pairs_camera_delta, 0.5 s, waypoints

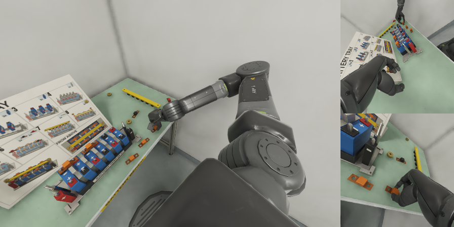R -80 72 625, -5 67 74, -71 -54 45, 6, tips 15 30 124, 16 57 126, 7 44 64, -10 41 57, -22 41 52. L -509 272 236, -4 67 74, -47 64 -61, 40, tips 15 -19 124, 24 -74 125, 6 -74 125, -10 -40 66, -21 -39 59. Base. Head -42 45. Camera 533, 4 -67 -74

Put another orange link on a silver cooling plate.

R: position x=-27 y=-40 z=-63 rotation rx=+0.1 ry=-0.4 rz=-0.3 grip=-6 thumb thumb_x=+2 thumb_y=+17 thumb_z=-5 index index_x=+3 index_y=-17 index_z=-6 middle middle_x=+0 middle_y=+1 middle_z=-1 ring ring_x=+0 ring_y=+0 ring_z=+0 little little_x=+0 little_y=+0 little_z=+0 | L: position x=-1 y=+0 z=+0 grip=+1 thumb thumb_x=+0 thumb_y=+0 thumb_z=+0 index index_x=+0 index_y=+0 index_z=+0 middle middle_x=+0 middle_y=+0 middle_z=+0 ring ring_x=+0 ring_y=+0 ring_z=+0 little little_x=+0 little_y=+0 little_z=+0 | base forward=+0 left=+0 turn_left=+0.0 | head pan=+0.2 tilt=+0.0
